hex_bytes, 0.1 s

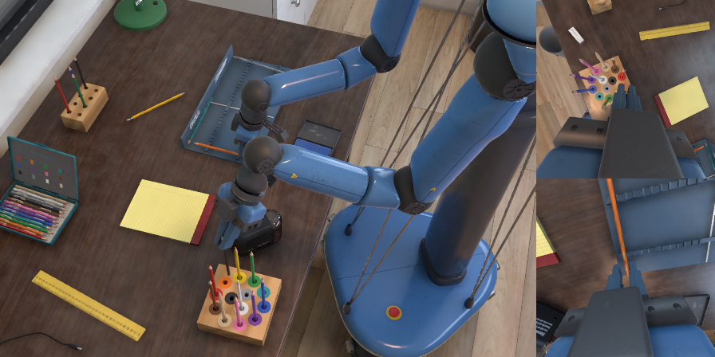R -89 1308 1018, -17 98 6, 33 0 94, 16. L -116 1134 643, -38 86 -33, -65 0 76, 6. Base. Camera 1357, -2 82 58, 100 2 0

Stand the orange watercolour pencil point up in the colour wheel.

7E87F9844800800800D3882E785842800800800FFF800800800
